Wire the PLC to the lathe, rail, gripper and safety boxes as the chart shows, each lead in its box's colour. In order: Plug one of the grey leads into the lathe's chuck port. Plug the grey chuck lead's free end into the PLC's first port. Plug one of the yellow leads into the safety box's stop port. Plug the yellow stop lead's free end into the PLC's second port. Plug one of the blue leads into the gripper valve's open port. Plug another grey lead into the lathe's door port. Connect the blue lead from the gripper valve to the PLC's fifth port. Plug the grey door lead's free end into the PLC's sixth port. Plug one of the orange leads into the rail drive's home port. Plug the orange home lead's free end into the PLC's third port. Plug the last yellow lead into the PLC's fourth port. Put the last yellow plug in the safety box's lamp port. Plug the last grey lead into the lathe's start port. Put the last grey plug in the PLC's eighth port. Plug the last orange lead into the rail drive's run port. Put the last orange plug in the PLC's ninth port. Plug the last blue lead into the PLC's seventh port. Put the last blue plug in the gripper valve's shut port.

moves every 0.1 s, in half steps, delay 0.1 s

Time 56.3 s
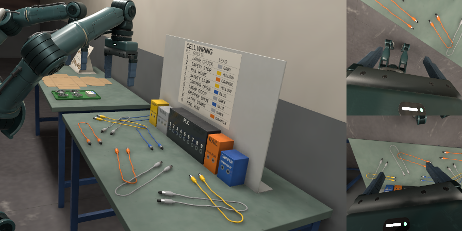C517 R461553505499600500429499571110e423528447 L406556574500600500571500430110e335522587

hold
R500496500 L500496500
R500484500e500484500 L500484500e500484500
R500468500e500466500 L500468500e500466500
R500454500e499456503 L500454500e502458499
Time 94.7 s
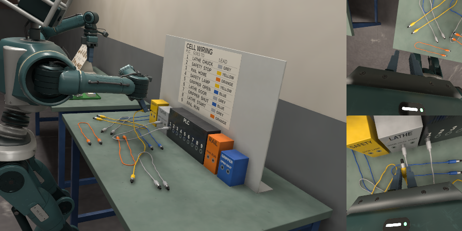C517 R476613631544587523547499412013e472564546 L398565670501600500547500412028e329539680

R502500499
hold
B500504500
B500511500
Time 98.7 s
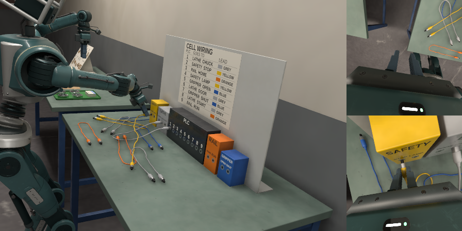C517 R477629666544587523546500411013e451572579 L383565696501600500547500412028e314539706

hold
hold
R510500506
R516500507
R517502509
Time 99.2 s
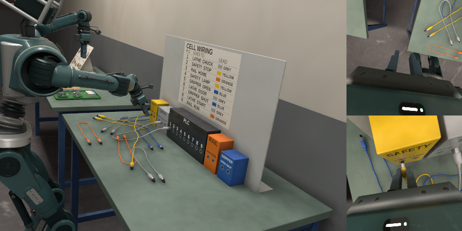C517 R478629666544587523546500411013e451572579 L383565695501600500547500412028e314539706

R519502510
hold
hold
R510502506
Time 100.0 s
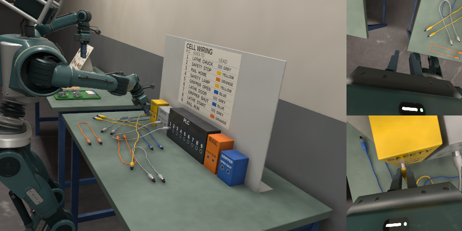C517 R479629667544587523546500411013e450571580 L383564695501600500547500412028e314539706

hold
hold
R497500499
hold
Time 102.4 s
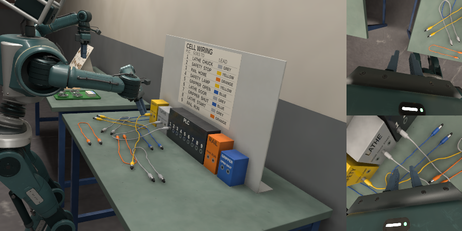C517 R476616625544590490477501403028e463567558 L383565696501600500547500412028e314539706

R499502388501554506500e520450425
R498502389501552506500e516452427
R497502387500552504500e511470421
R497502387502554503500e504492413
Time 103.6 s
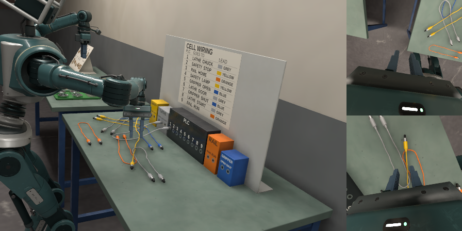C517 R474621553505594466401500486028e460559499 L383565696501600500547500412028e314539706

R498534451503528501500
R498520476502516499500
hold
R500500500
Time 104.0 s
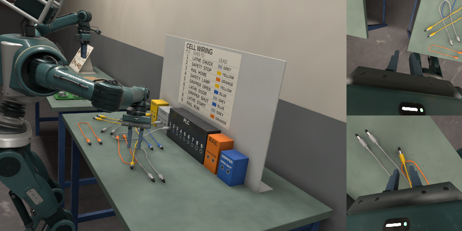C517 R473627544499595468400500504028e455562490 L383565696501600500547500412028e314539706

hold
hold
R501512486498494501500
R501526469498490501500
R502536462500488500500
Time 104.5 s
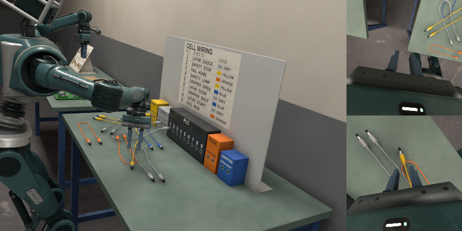C517 R473628543499594467400500502028e454562489 L383565696501600500547500412028e314539706

R500540463500488500500
R501540472500490500500
R501540481500492500500
R503532489
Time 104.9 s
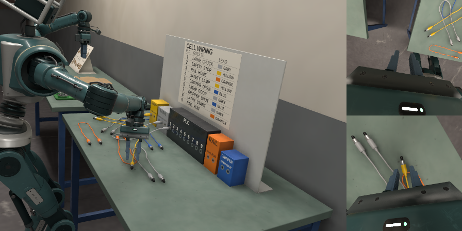C517 R473636535502594467400500494028e450564484 L383565696501600500547500412028e314539706

R502522495
hold
R499504498
hold
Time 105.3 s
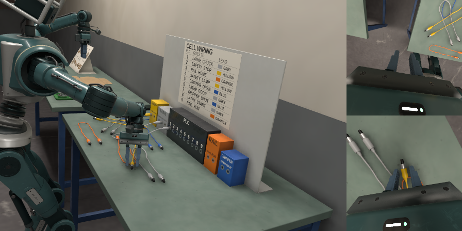C517 R474641534503594467400500492028e450565484 L383565696501600500547500412028e314539706

hold
hold
R499502498500500500472
hold
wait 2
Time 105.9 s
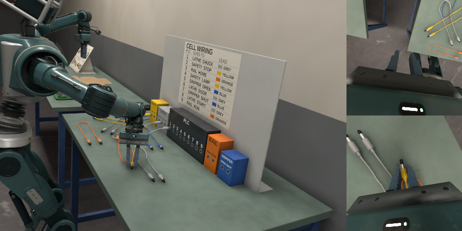C517 R473641533503594467400500492014e450565484 L383565696501600500547500412028e314539706

hold
hold
hold
R502480499500498500500
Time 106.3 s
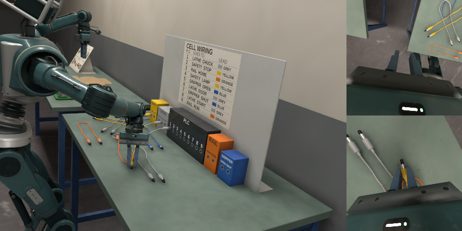C517 R474641533503594467400500492014e450565483 L383565696501600500547500412028e314539706

R503456501500492500500
R502440503500478500500
R504432507500462500500e493472488
R508426523498448501500e501472497
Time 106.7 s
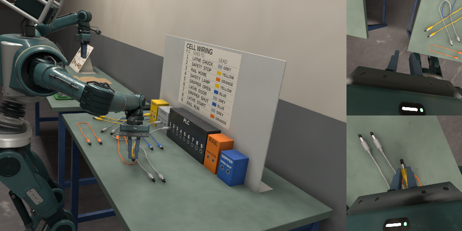C517 R474631534507595468402500480014e448563482 L383565696501600500547500412028e314539706

R512420542498440501500
R514432566498436501500
R517450584497434499500
R520470594499436498500
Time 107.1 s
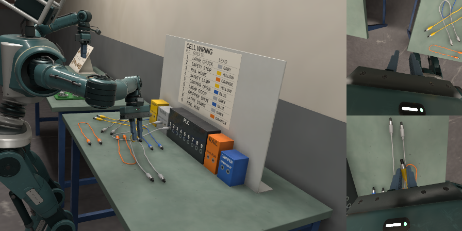C517 R477615545521594474422500438014e451557484 L383565696501600500547500412028e315539706

R521484598500436500500
R519496604500436500500
R519502604502436499500
R521508603502434499500e525498557
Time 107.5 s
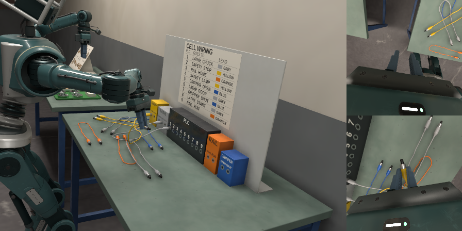C517 R481612568531594486461499408014e460556498 L383565696501600500547500412028e315539706

R523514602500434500500e522496556
R525522598500436500500
R528530592502438499500
R530538579502440499500
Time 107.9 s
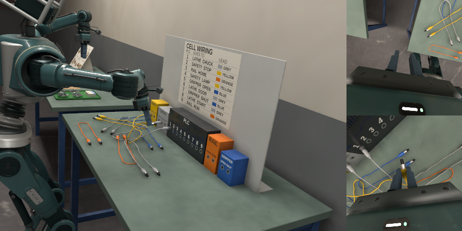C517 R486616590534594503510499401014e465556512 L383565696501600500547500412028e314539706

R531542563502446499500
R529542543502460499500
R526538527502476499500
R523536517502488499500
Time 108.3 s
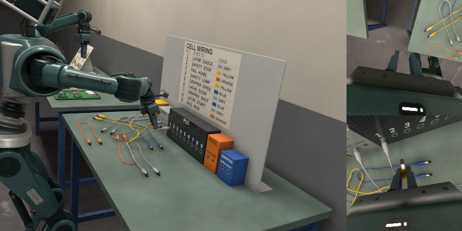C517 R492625602531594515544500410014e467561520 L383565696501600500547500412028e314539706

R519532510
R510518506
hold
hold
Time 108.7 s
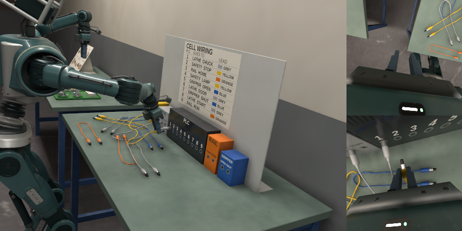C517 R496630605531594517547500412014e467564522 L383565696501600500547500412028e314539706

hold
hold
R512500505
R524500510500502500500
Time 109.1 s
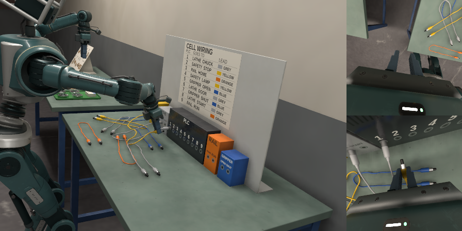C517 R496630605531594517547500412014e467564522 L383565696501600500547500412028e314539706

R527500512
R526498513
R526498513
R526500513e502494520
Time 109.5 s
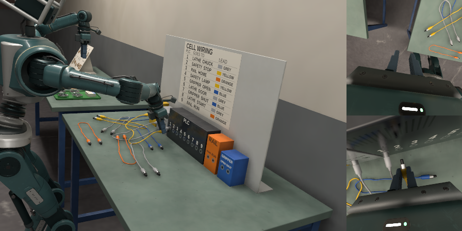C517 R502630607531594516546500411014e467564526 L383565696501600500547500412028e314539706

R520500512
R516498507
R513500507
R513500507
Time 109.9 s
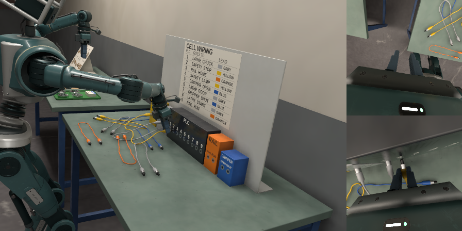C517 R506630610531594516546500411014e467563529 L383565696501600500547500412028e314539706

R507500505
hold
hold
R509498504
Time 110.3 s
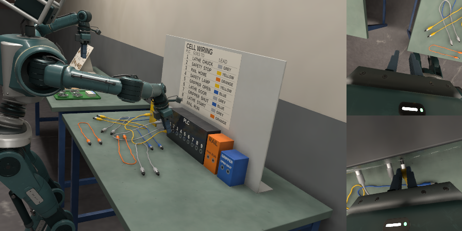C517 R507630610531594516546500411014e467564531 L383565696501600500547500412028e314539706

R516498507
R518498508
R518498508
R518498508
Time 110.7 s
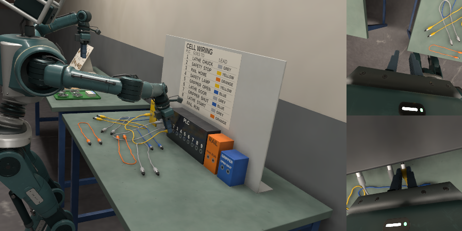C517 R508630611530594516546500411014e467564532 L383564695501600500547500412028e314539706

hold
hold
R504498500
R499498498
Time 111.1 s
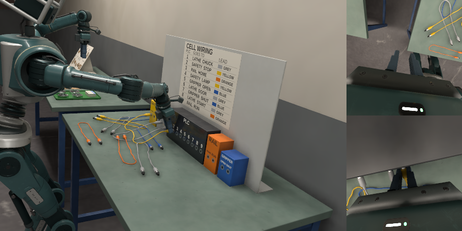C517 R509630611530594516547500411014e467564533 L383565696501600500547500412028e314539706

R496498497
hold
hold
hold
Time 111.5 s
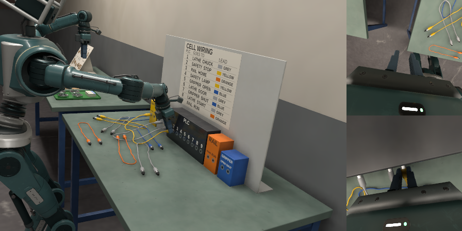C517 R509630611531593517546500411014e467564532 L383565696501600500547500412028e314539706

hold
R500498500
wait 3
R499500498500500500514
hold
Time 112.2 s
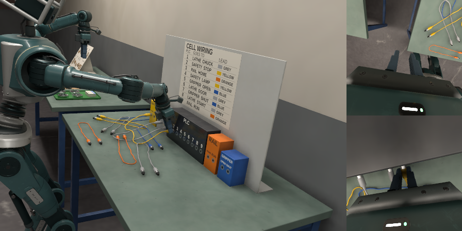C517 R509630611531594516546500411014e467564532 L383565696501600500547500412028e314539706

hold
R500500500
R497494499
R493474495500506500500
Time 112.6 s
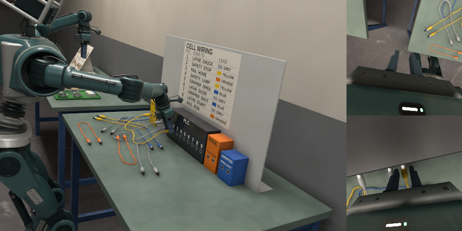C517 R509630611531594516546500411028e467564532 L383565696501600500547500412028e314539706

R489460492500514500500
R491464491501528497500
R493474492502542495500
R495478491502552495500
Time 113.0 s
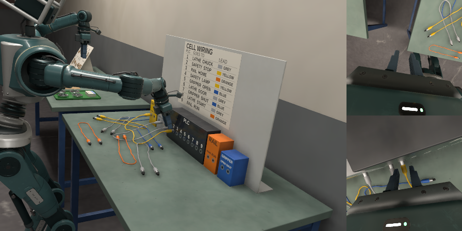C517 R507623610534593513535500406028e468561531 L383565696501600500547500412028e314539706

R493474488502560495500
R489476484499562494500
R483482482499562494500
R481492478499564494500
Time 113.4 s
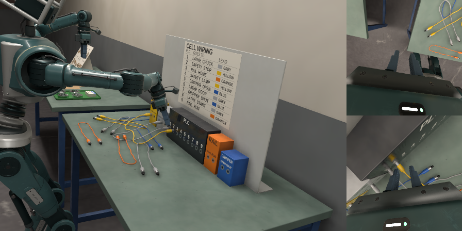C517 R506618607540592497493500400028e468559535 L383565696501600500547500412028e314539706

R480504477499564494500
R480514477497564495500
R482520480497562495500e496508534
R483524482495562496500
